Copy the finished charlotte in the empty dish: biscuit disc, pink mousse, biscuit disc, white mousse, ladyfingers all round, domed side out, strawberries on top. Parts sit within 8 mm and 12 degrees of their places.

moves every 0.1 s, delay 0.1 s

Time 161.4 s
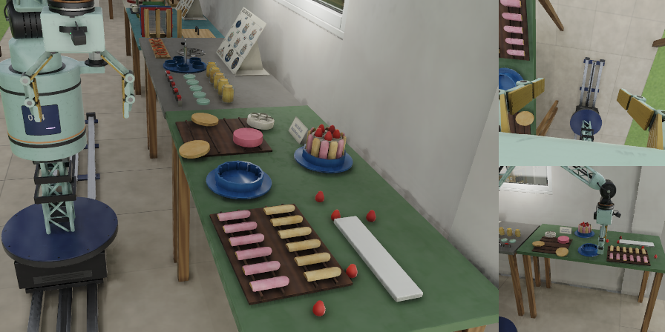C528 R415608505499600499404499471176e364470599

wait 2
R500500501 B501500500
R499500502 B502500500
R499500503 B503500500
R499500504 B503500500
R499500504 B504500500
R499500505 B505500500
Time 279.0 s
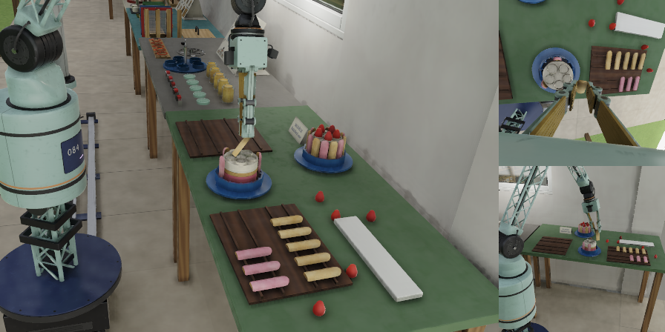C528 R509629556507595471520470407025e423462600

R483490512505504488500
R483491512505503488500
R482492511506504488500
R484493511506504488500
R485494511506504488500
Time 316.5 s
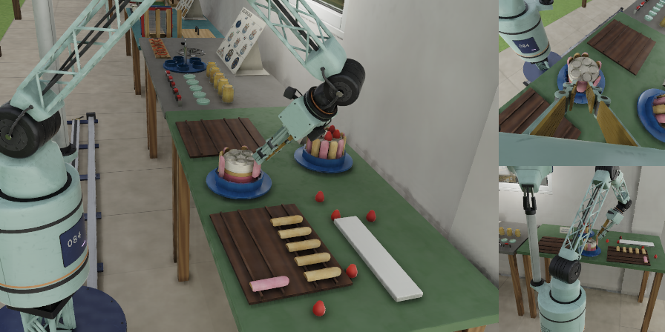C528 R522648553453579540564499577025e471508529

R499503501
hold
hold
hold
R499500501499500499500
R497500502498500497500
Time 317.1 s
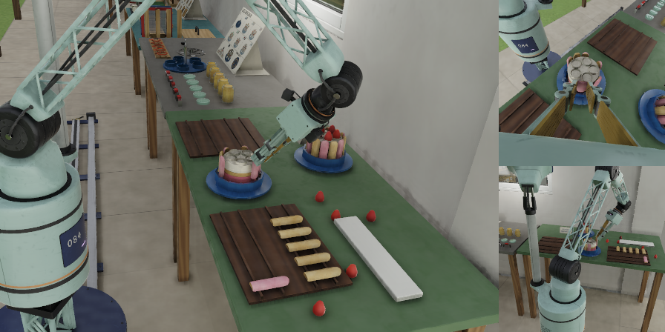C528 R521649554453579540564499577025e471508529

R497499502497500496500
R498499501497501497500
R499501502
R499502501
R500504500
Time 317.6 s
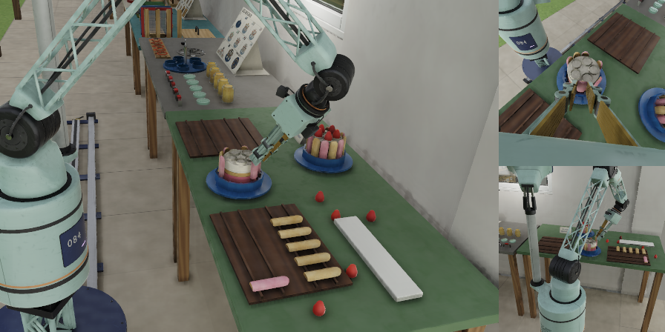C528 R520649555457582538565499576025e467505531

R500505500
R501505500
R501505500
R501505500
R501506500
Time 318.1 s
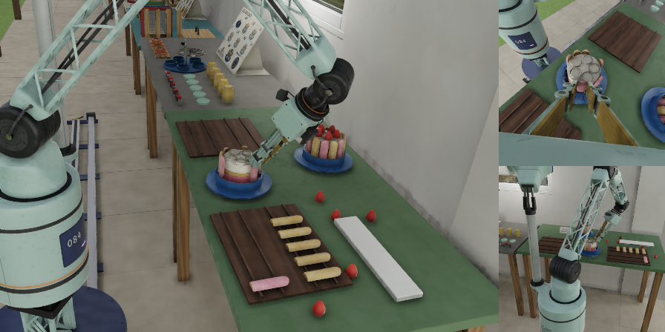C528 R520652554457582538565499576025e468506531

R501505499
R500505499
R499505500
R499504501
R500503501
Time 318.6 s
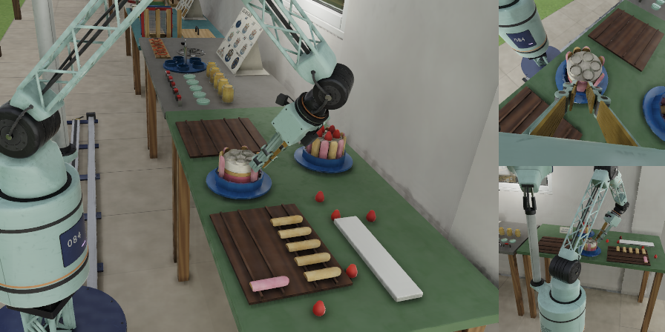C528 R520655554457582538565499576025e470507531

R500502500
hold
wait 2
R500500500500500500509
hold
hold
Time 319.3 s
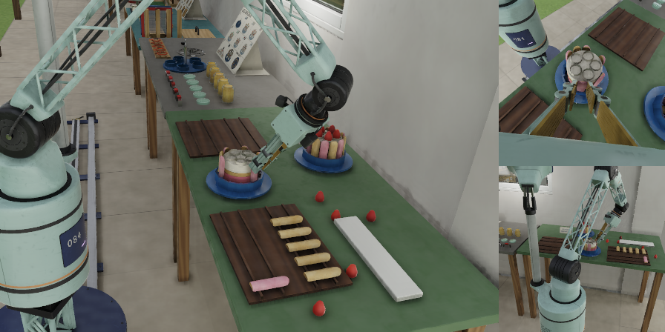C528 R520656554457582538565499576025e470507531

hold
hold
hold
hold
hold
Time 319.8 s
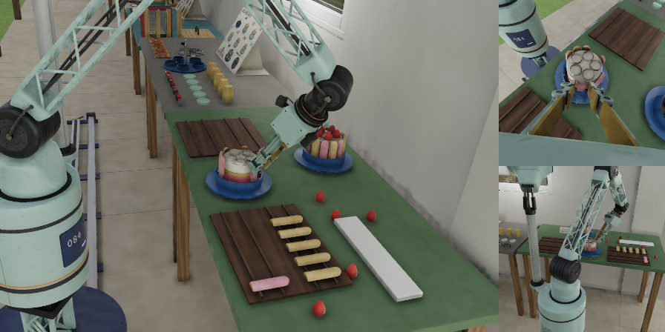C528 R520656554457582538565499576034e470507531

hold
hold
hold
R502497500
R504492498
R506483495499500500500
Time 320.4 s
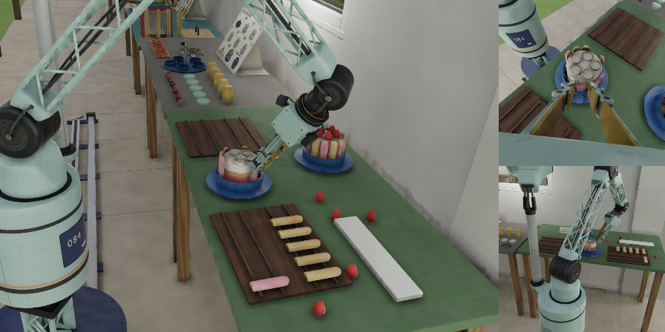C528 R520655554457582538565499576035e470507531

R507477492498501501500
R506481492494503503500
R505489491490506506505
R502495491488508507500
R502499489488509507503
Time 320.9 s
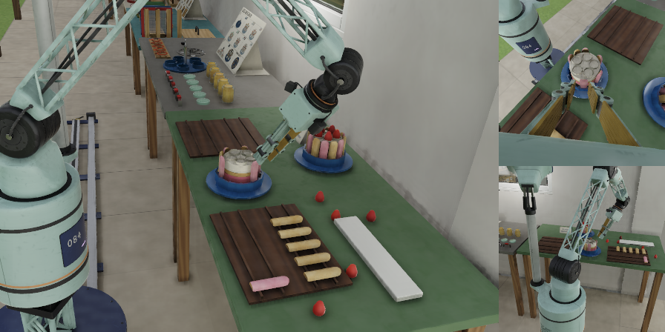C528 R524646550455584532570511571035e468505531

R502500487488509507500
R503501484487509506500
R502500482487509506500
R501501480487510506500
R502502478487510505500
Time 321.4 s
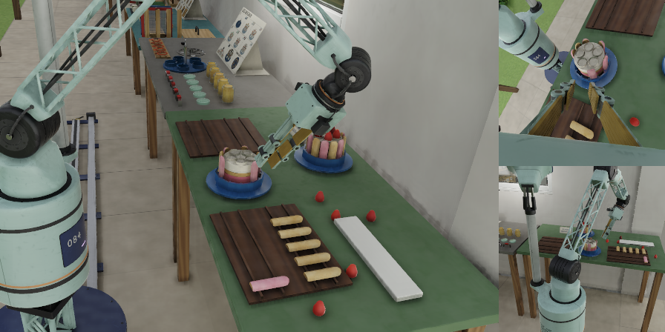C528 R525646542450584521579534551038e471508532

R501501478487510505500
R501500477487510504505
R502501475487510504503
R502502474487510504500
R504505473487510504500
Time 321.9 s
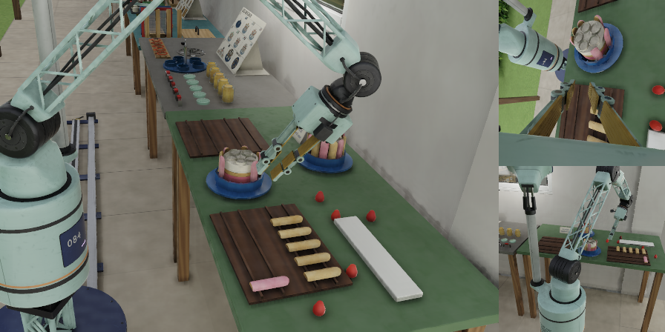C528 R526646529446584512583550524041e474511529

R504504472487510504500
R504504471487510504500
R503505471487510503500
R504506471486510503500
R503504472486510503504
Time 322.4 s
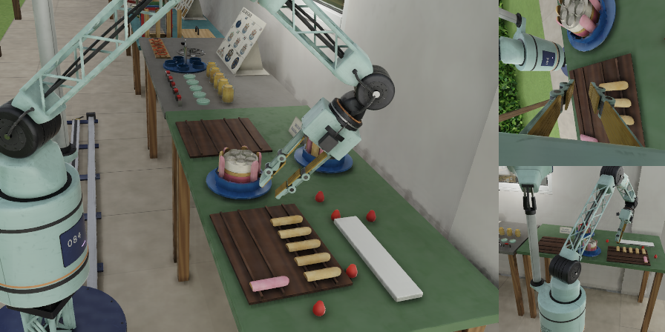C528 R528649513442582505581558493041e479516524

R503504472486510503500
R502505470487510502500
R503506469487510502497
R502506469486510502500
R503506471486509502500
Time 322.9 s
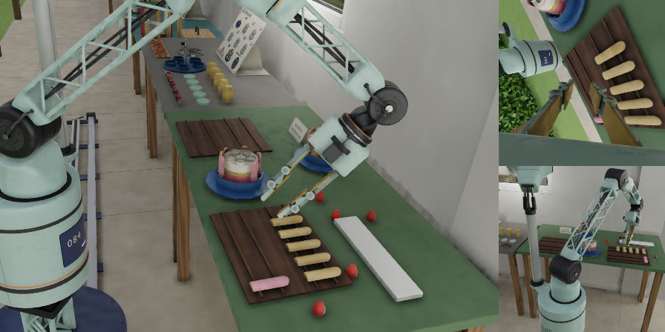C528 R530652497438579498573556462043e484522517

R503506471486509502500
R503507472486509502500
R504506472485509502500
R503505472485509502500
R503506474486509501500
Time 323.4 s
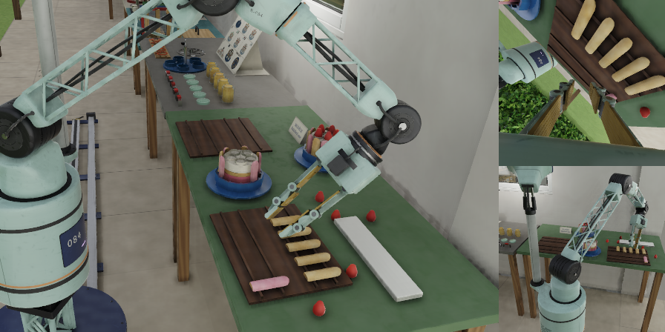C528 R532655481434575491561546435041e489530511

R504506477486508501500
R503506479486507501500
R501507481487506501500
R501506482488506501500
R502507483488506501500
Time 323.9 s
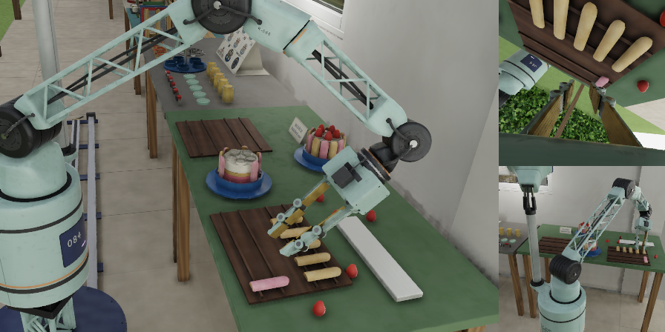C528 R533658468431570484548529417041e493538507

R502507484489505501500
R501505485490504501500
R501505487490504500500
R501505489491504500500
R501504492492503501500
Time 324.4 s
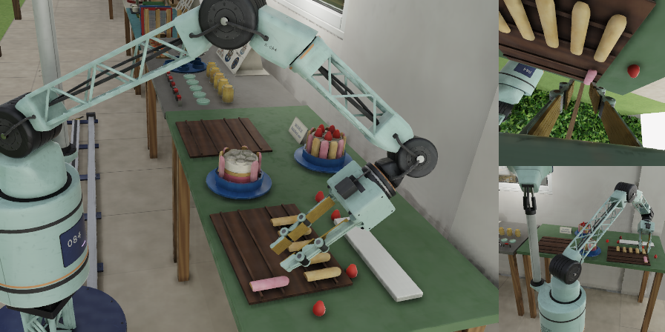C528 R534662460428566479538512408041e497545504

R502506494492503501500
R501508495493502500500
R501510495495501500500
R500511497497501500500
R500511499498501500500
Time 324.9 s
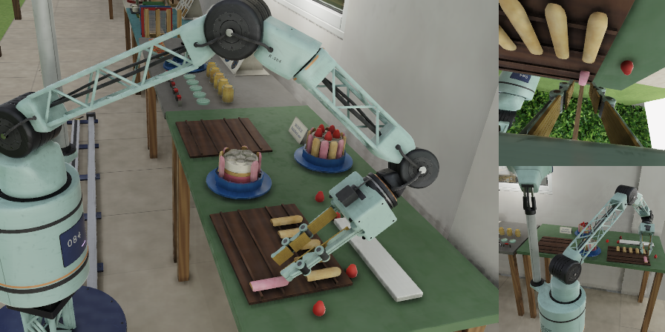C528 R535666457426562475533502406041e500550503

R499510499
R500509500
R501506499
R501503499
hold
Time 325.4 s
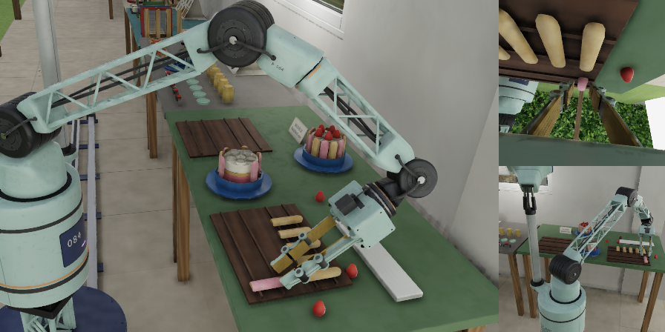C528 R535671456426562475533501405041e502553502

R500501500
hold
hold
R500502500
R499504500
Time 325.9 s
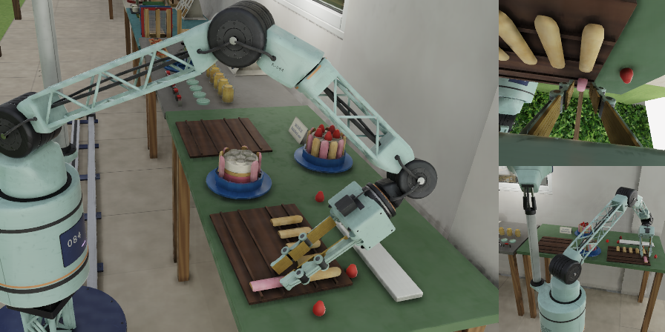C528 R535671456426562475533501405041e502553502

R499505500
R500503501
R500502501
R500500500500500500480
hold
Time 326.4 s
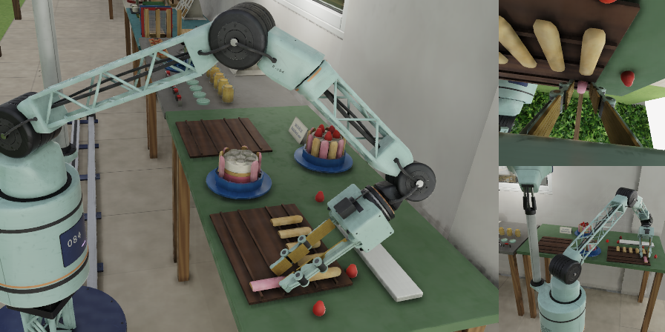C528 R534673456426562475533501405041e503554502

R500500500
hold
hold
hold
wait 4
R500496499
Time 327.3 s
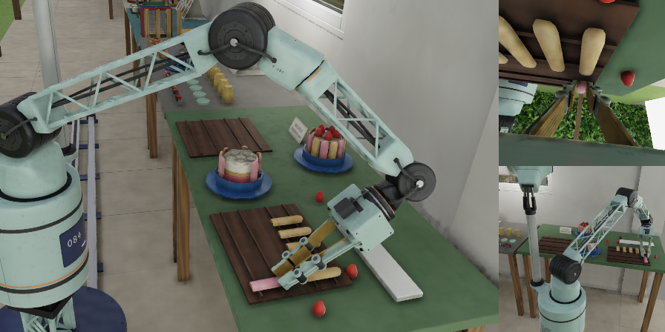C528 R534673456426562475533501405025e503554502

R500491499
R500484501501500500500
R500480503503499499500
R498482506507498498500
R496486509511498496500
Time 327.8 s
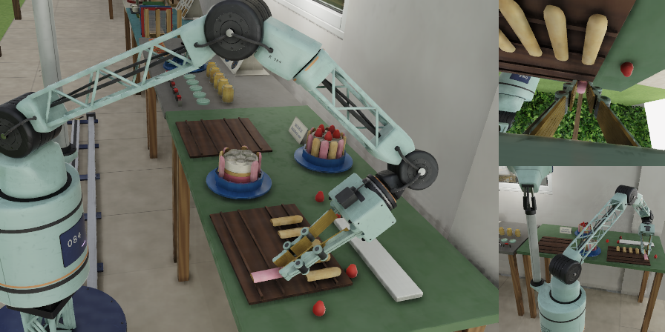C528 R534665457427564476534503406025e500550503

R495488512514498495500
R493487515516498494500
R493488517516497494500
R493489519516497493500
R493489520517497493500
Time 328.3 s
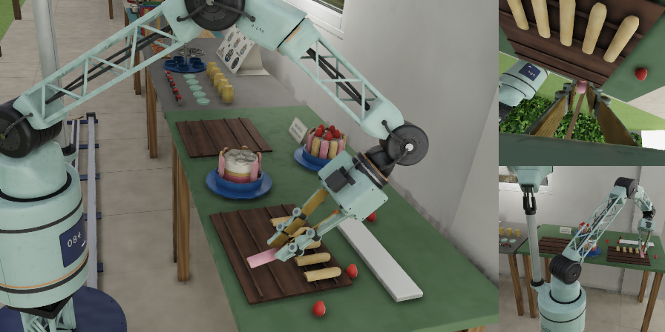C528 R531659465435575489542523412025e491536502

R492488520517496493500
R492489521516496492500
R492490523516496492500
R491490523516496492500
R491491523515496492500
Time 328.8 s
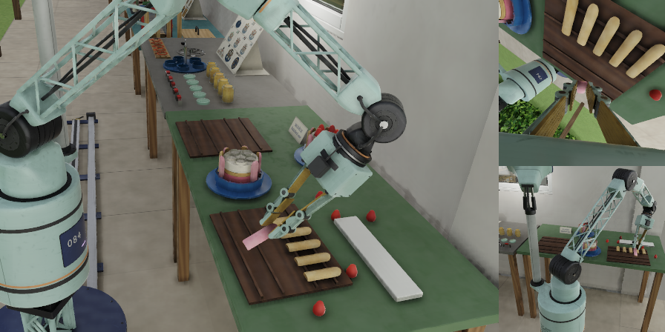C528 R527653477446584506555540426025e478521503

R490490525515496491500
R490490527515496491500
R489491528515496490500
R490492529515496490500
R490492529514496490500
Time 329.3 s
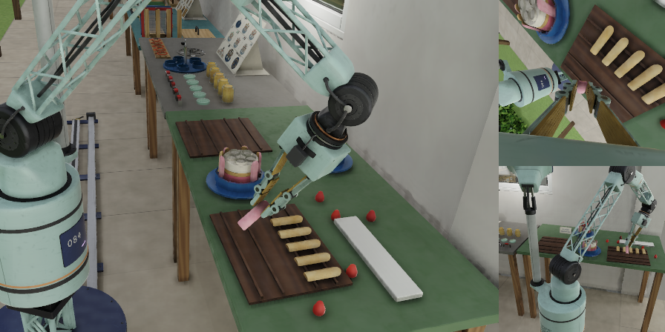C528 R521648492460588524569546444025e465508504

R490492529514495489500
R489492530514495488500
R489491532513496488500
R487492533512496488500
R486493533512496488500
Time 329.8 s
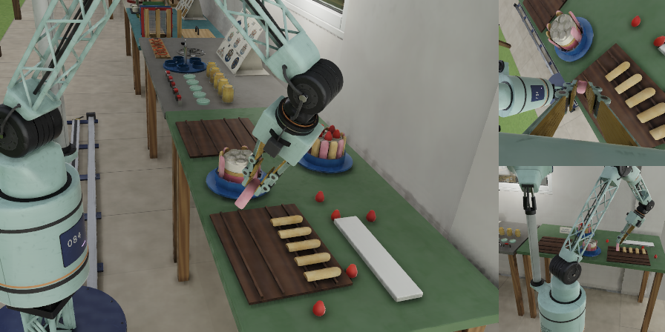C528 R515643509475588541583541462025e451497507

R487495531511496488500
R489497530510497488500
R489499528508497489500
R490499526507497489500
R491500525506497489500
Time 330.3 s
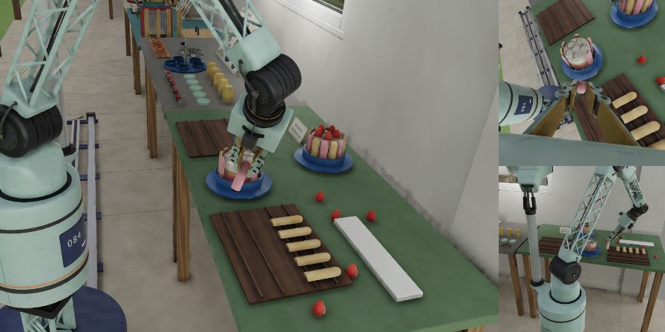C528 R508641526491584553593526474025e439489511

R492500524505497489500
R493502523505498490500
R493503521504498491500
R494504518503498492500
R494504517502499492500
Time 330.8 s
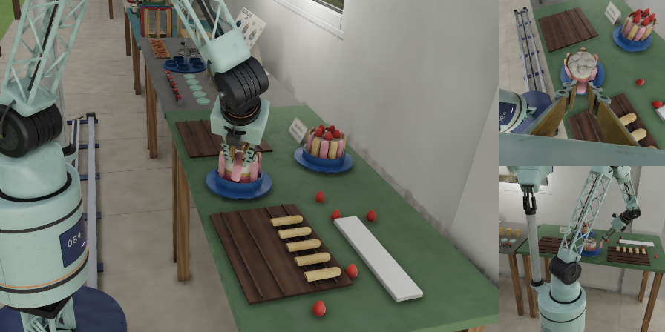C528 R504642538504580559598509481025e431484514

R495505515501499493500
R496507513501499494500
R498509510
R500508508500500499500
R501507506500500499500
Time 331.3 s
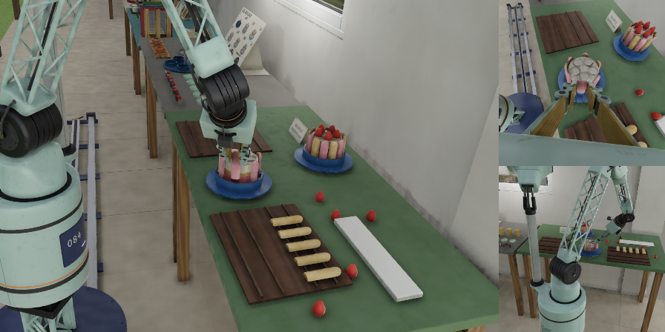C528 R502646546511579561598500482025e429483516

R500507504
R500505503
R499503502
hold
hold
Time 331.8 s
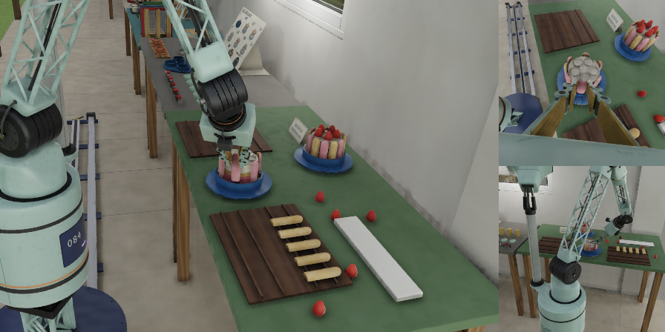C528 R502649548512578561598499482025e432484517

hold
R501500501
hold
R501500502
R501500503
R501500503
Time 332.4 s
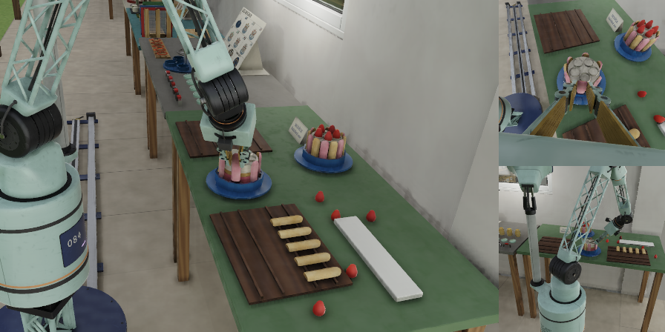C528 R502649548512579561598499482025e432484517

R501500502
R501501501
R501502500
R500503500
R500504500
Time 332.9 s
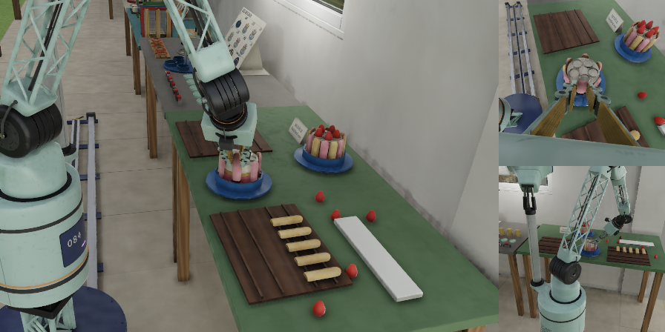C528 R503649549512579561598499482025e433485517

R500505500
R501505499
R501505499
R500500500
hold
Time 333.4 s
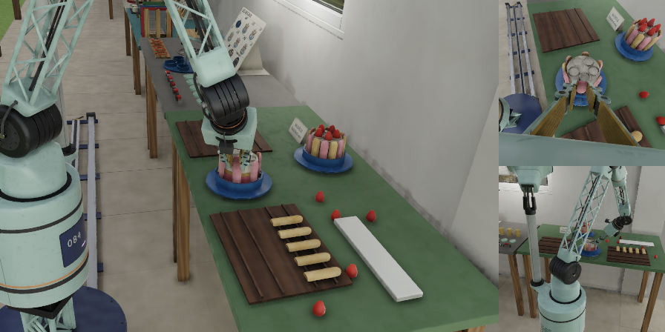C528 R503652549511578561598499482025e435486516

hold
hold
hold
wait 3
R500501500
R499503500
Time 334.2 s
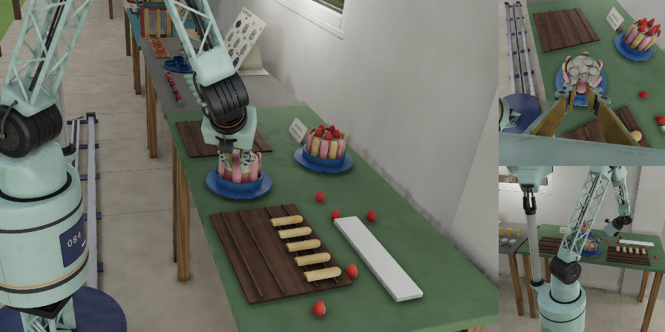C528 R503651549512579561598499482025e434485517

R499505500
R500505500
R500505500
R500506500
R500506500
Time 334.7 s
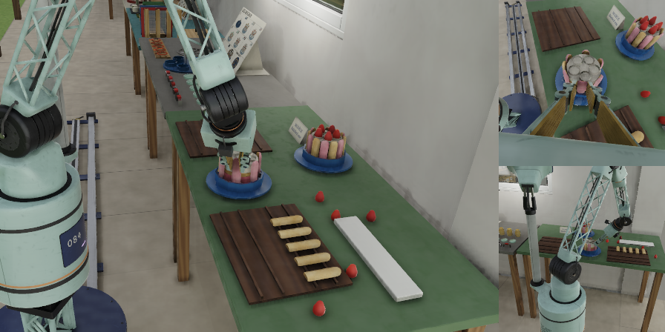C528 R503654549512578561598499482025e436487516

R500504500
R500502500
R500502499
hold
R500500500
